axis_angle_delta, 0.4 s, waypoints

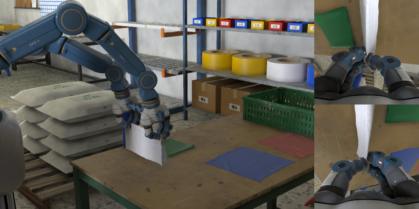R 555 -403 138, 24 0 -97, 97 -2 24, 0, tips 0 -9 111, 15 9 113, -15 9 113. L 561 -219 136, 24 0 -97, -97 2 -24, 0, tips 0 9 111, 16 -8 114, -15 -8 113. Camera -348 -1527 633, 60 76 -26, 78 -63 -2

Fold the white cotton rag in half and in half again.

right position: -2.4 0.0 -2.2; rotation: -0.09 -1.00 0.01 3.5; gripper: 0.0; thumb: 0.0 0.1 -0.1; index: 0.0 0.0 0.0; middle: 0.0 -0.1 -0.1
left position: -2.3 0.0 -2.2; rotation: -0.05 -1.00 0.00 3.5; gripper: 0.1; thumb: 0.0 -0.1 -0.1; index: -0.1 0.2 -0.1; middle: 0.0 0.2 -0.1
